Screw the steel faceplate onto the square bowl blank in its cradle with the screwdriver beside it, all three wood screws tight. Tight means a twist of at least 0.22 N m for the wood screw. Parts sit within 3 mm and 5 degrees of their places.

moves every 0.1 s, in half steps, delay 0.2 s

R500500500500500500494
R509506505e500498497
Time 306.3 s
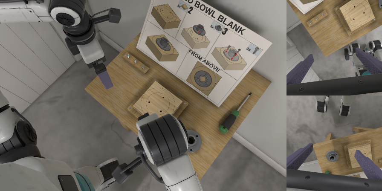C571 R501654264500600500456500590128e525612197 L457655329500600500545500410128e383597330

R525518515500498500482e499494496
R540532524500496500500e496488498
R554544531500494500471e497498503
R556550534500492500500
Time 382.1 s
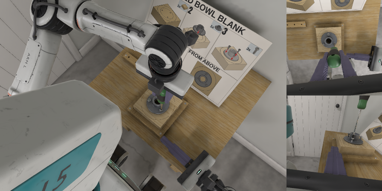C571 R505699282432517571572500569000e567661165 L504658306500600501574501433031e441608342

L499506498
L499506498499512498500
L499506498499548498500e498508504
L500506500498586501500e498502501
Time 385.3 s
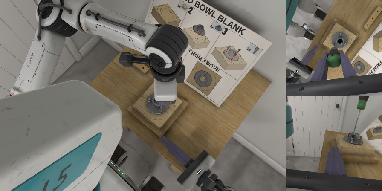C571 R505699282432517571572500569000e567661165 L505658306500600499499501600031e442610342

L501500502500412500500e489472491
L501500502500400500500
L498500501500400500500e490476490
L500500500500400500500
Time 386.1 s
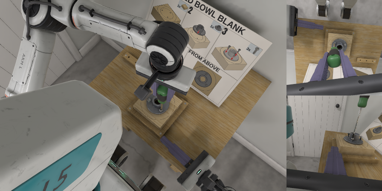C571 R505699282432517571572500569000e567661165 L505656306500600500404500527031e438600338

L500498500500398500500e490472483
L499500498500398500500
L499498498500398500500e489470478
L497498500500400500500
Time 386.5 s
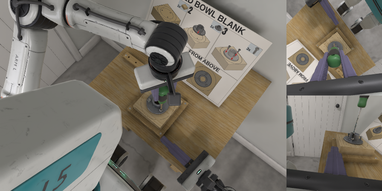C571 R505699282432517571572500569000e567661165 L504656306500600500413500451031e435594335

L500498500500400500500e491470477
L500500500500398500500
L502500499500398500500e493470473
L502500499500398500500
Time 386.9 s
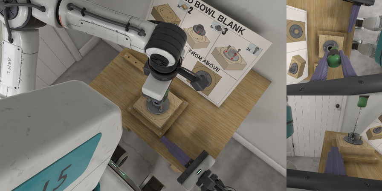C571 R505699282432517571572500569000e567661165 L504656306500600500472500404031e433587330

L500498500500398500500e494472467
L500498500500400500500e495484479
L500498500500400500500e499498496
L502500499500398500500
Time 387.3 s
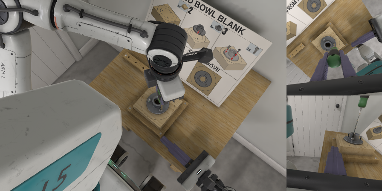C571 R505699282432517571572500569000e567661165 L504656306500600500548501413031e432582324

L502500499499398498500e500498497
L502500499500398500500e502504506
L500504500500406500500
L500502500500442500500e499496496
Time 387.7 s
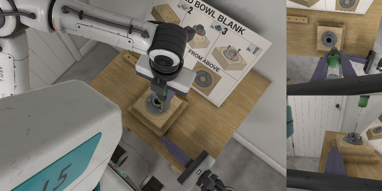C571 R505699282432517571572500569000e567661165 L505656306500600500596500472031e432582323

L500500500500480500500
hold
L500500500
hold
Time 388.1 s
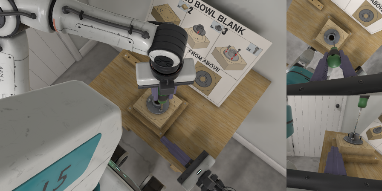C571 R505699282432517571572500569000e567661165 L505657306500600500600500508031e432581323

L498500501
L498502501
L498504501
L500508500
L500510500
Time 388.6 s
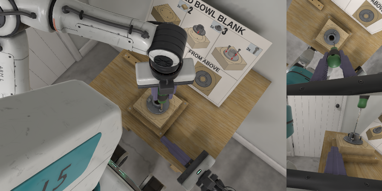C571 R505699282432517571572500569000e567661165 L504657306500600500600500507031e432582323

L499510498500508500500
L499508498500544500500
L499508498500584500500e503524528
L500508500497604500500e503530532
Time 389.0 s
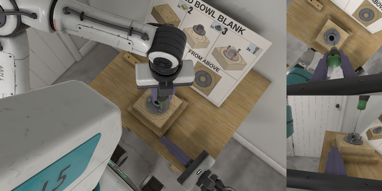C571 R505699282432517571572500569000e567661165 L504658306500600501600500494031e432583325

L500508500497610500500e506534535
L500508500498610501500e507534534
L499508498498610501500e508534531
L499508498497610500500e507534530
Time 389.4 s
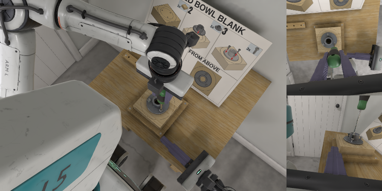C571 R505699282432517571572500569000e567661165 L504658306500600501567501426031e434589331

L500506500497610500500e507536527
L500506500498610501500
L500506500498610501500e511534522
L500506500497610500500
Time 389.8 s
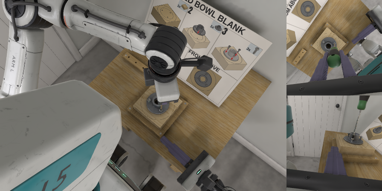C571 R505699282432517571572500569000e567661165 L504658306500600501494501400031e436596336

L499506498498610501500e510532520
L499506498498610501500
L500506500498610501500e510530515
L500506500498610501500
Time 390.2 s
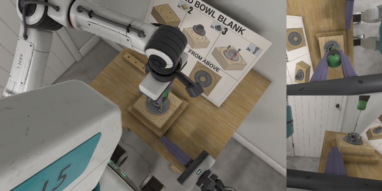C571 R505699282432517571572500569000e567661165 L504658306500600501424501435031e438602340

L500506500498610501500
L499506498498610501500e510526510
L499506498498610501500
L499506498500610500500e504508502
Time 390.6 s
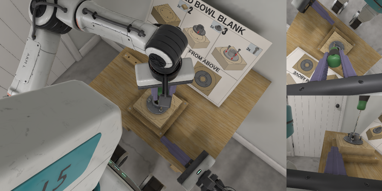C571 R505699282432517571572500569000e567661165 L505658306500600500400500509031e440608342

L499506498500610500500e501504502
L499506498501610502500e502502499
L500506500501610502500e502502499
L500506500501610502500
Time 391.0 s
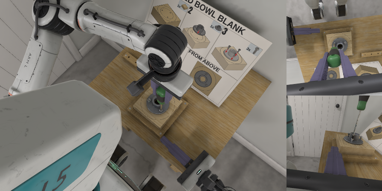C571 R505699282432517571572500569000e567661165 L505658306501600500437500578031e441609342

L498506501500604500500e509520506
L498506501500566500500
L498506501501526502500
hold
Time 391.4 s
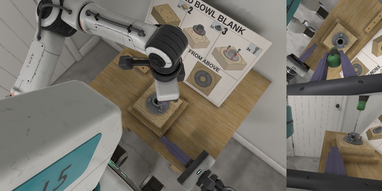C571 R505699282432517571572500569000e567661165 L504658306500600499498501600031e442611343

hold
L498500501
L498496501501502502500
L498492501501492502500
L498488501501476502500
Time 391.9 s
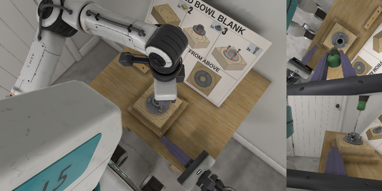C571 R505699282432517571572500569000e567661165 L505658306500600499500501600031e442611343

L498490501501444502500
L500498500500414500500e490474493
L500500500502400499500
L497498500502398499500
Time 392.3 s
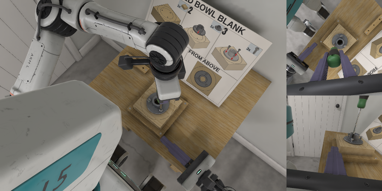C571 R505699282432517571572500569000e567661165 L504657306499600500469500595031e441608342

L499500498500398500500e487476492
L500500500500398500500
L500498500500398500500e489472488
L500498500500398500500
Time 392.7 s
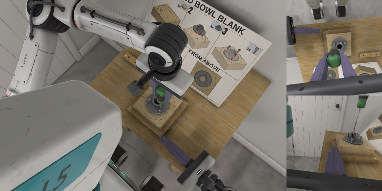C571 R505699282432517571572500569000e567661165 L504657306500600500411500545031e438603340

L498498501500398500500e487472485
L498500501500400500500
L500498500500400500500e488472484
L499500498500398500500
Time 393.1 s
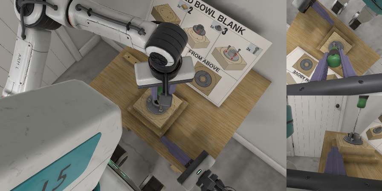C571 R505699282432517571572500569000e567661165 L504657306500600500405500469031e436597337

L499500498500398500500e489472478
L499500498500398500500
L502498499500398500500e493470476
L502500499500398500500
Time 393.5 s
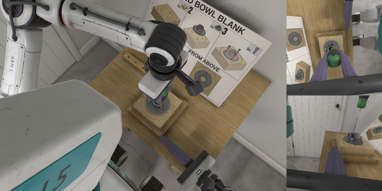C571 R505699282432517571572500569000e567662165 L504657306500600500454500411031e433591332

L502500499500398500500e492470471
L500500500500400500500
L500498500500400500500e492472469
L500498500500398500500e495482479
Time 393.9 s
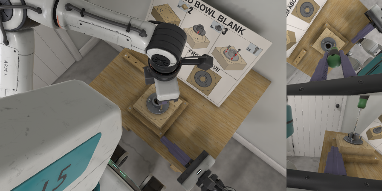C571 R505699282432517571572500569000e567661165 L504657306500600500531500405031e432584326

L500498500500398500500e499496496
L502500499500398500500e500500500
L502502499500398500500e502500499
L500502497500406500500e501504504
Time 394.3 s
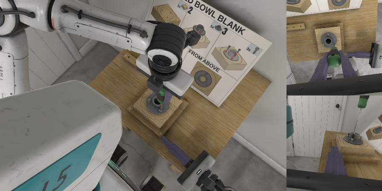C571 R505699282432517571572500569000e567661165 L504657306500600500589500454031e431582324

L500502500500442500500
hold
L500498500500498500500
hold
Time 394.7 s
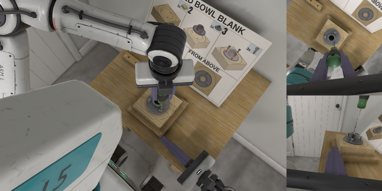C571 R505699282432517571572500569000e567661165 L504657306500600500600500507031e432582324

hold
hold
L500502500
hold
L498506501
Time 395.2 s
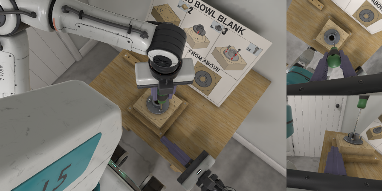C571 R505699282432517571572500569000e567661165 L504657306500600500600500507031e432582324

L498508501
L500508500
L502508499500506500500
L502508499500544500500
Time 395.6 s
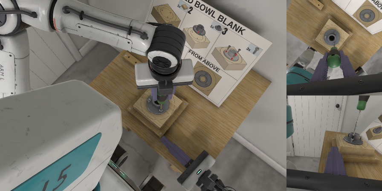C571 R505699282432517571572500569000e567661165 L504658306500600500600500507031e432582324

L500508500500584500500
L500508500500604500500
L500508500500610500500e506534533
L501508502497610500500e505532528
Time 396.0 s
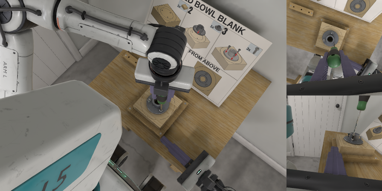C571 R505699282432517571572500569000e567661165 L504658306500600501591501458031e433587329

L500508503497610500500e505532528
L498508501497610500500e508534529
L500508500500610500500e509534526
L500508500500610500500e511534522
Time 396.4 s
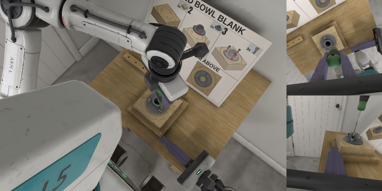C571 R505699282432517571572500569000e567661165 L504659306500600500533500406031e435593335

L501508502498610501500e511534522
L501508502498610501500e511534519
L500508500498608501500e510532517
L500508500500608500500e510534517
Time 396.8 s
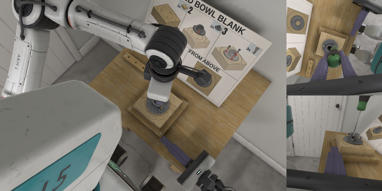C571 R505699282432517571572500569000e567661165 L504659306500600500455500411031e437600339

L500510500500610500500e510532515
L500510500498610501500e509530513
L500510500498610501500e511530512
L499510498498610501500e513532511
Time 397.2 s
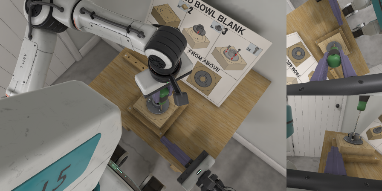C571 R505699282432517571572500569000e567661165 L504659306500600501408501460031e439604341

L499510498498610501500e513532511
L499510498500610503500e505510504
L499510498500610503500e503504500
L499510498500610503500e501504502
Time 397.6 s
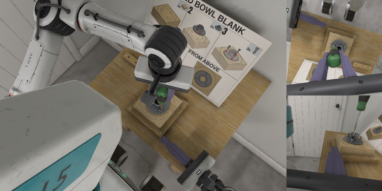C571 R505699282432517571572500569000e567661165 L504659306501600500408501538031e441610343

L499510498500610503500e501504502
L499510498498610501500e505514504
L499508498500604500500e509524506
L499508498501566502500e508518504
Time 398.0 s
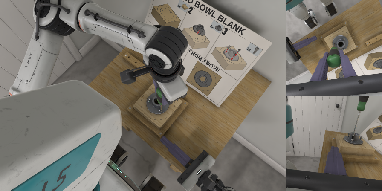C571 R505699282432517571572500569000e567661165 L504659306501600500472500596031e441610343

L500508500500526503500
hold
hold
L498502501
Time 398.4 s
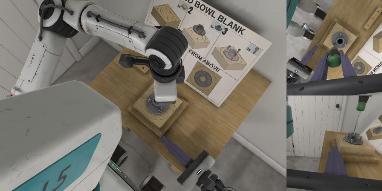C571 R505699282432517571572500569000e567661165 L505659306500600500499500600031e442612343

L498496501500502500500
L498492501500492500500
L498488501501476502500e491472491
L498488501501444502500e487456485
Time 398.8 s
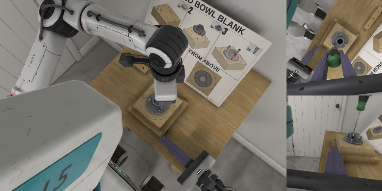C571 R505699282432517571572500569000e567661165 L504659306500600499497501600031e442612343

L500496500500414500500e483462487
L498500501500400500500
L498500501502398499500
L500500500502398499500e487472489
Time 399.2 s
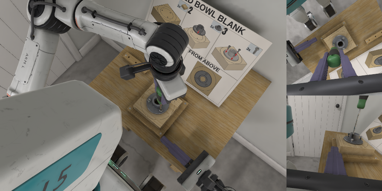C571 R505699282432517571572500569000e567661165 L504657306500600500451500587031e440605341

L500500500500398500500
L500500500500398500500e490472485
L500500500500398500500
L500498500500400500500
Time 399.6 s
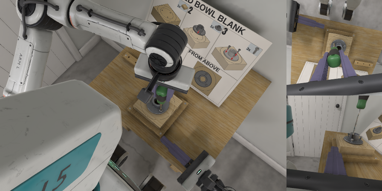C571 R505699282432517571572500569000e567661165 L504658306500600500404500527031e437600339

L499498498500400500500
L500500500500398500500
L500500500500398500500e490472480
L499498498500398500500
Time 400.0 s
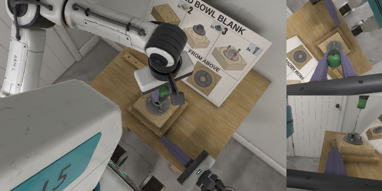C571 R505699282432517571572500569000e567661165 L504657306500600500418500443031e435594335

L499498498500398500500e490470475
L499500498500398500500
L500500500500398500500e492470471
L500500500500400500500
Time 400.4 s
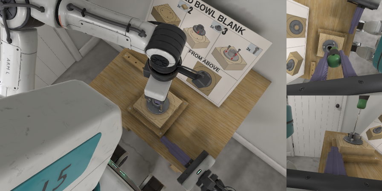C571 R505699282432517571572500569000e567661165 L504657306500600500473500404031e433589331

L500498500500400500500e494472467
L500500500500398500500e495482476
L499500498500398500500e498494494
L499500498500398500500e501502504
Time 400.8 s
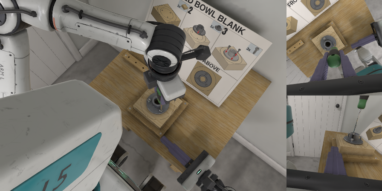C571 R505699282432517571572500569000e567661165 L504657306500600500557500418031e431582324

L502500499500398500500e501504504
L502502499500400500500e503502500
L502502499500406500500e503500500
L502500499500442500500
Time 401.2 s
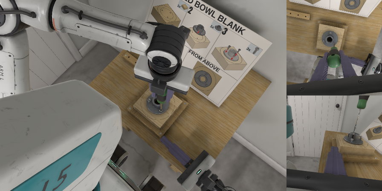C571 R505699282432517571572500569000e567661165 L504658306500600500598500481031e432582324

L500500500500480500500
hold
hold
hold
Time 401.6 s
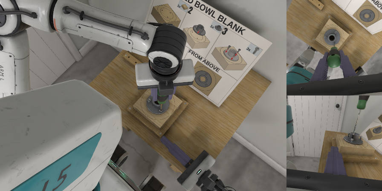C571 R505699282432517571572500569000e567661165 L504658306500600500600500508031e432582324

L501502502
L501504502
L500508500
L499508498
L498506501500508500500
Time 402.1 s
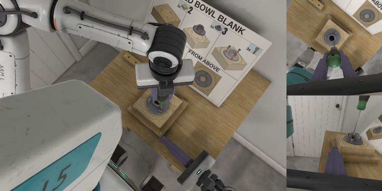C571 R505699282432517571572500569000e567661165 L504659306500600500600500507031e432582324

L498506501500544500500
L500506503500584500500
L501508502500604500500e508532531
L500508500500608500500e507532530
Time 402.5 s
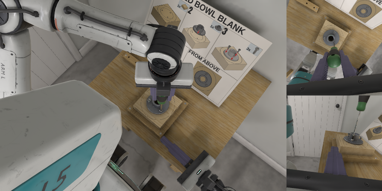C571 R505699282432517571572500569000e567661165 L504659306500600500597500476031e432585328

L500508500500610500500e508534529
L500508500498610501500e508534529
L498508501498610501500e508534529
L498508501498610501500e507534527
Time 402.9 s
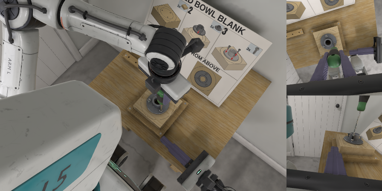C571 R505699282432517571572500569000e567661165 L504659306500600501551501414031e434592333

L500508500498610501500e509534523
L500508500498610501500e511534522
L500508500498610501500e510534520
L500508500498610501500e510532517
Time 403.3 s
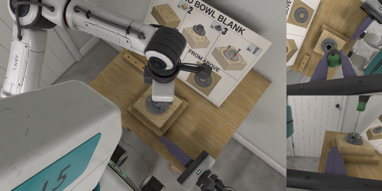C571 R505699282432517571572500569000e567661165 L504659306500600501474501403031e436598338

L499508498498610501500e510532517
L499508498498610501500e512532516
L500506500498610501500e512532513
L500506500498610501500
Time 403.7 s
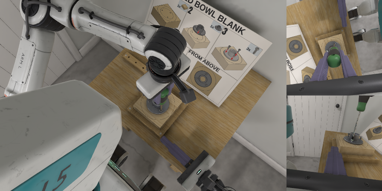C571 R505699282432517571572500569000e567661165 L504659306501600501413501452031e438604341

L499506498498610501500
L499506498500610503500e513526508
L499506498500610503500e504510502
L499506498500610503500e501504502
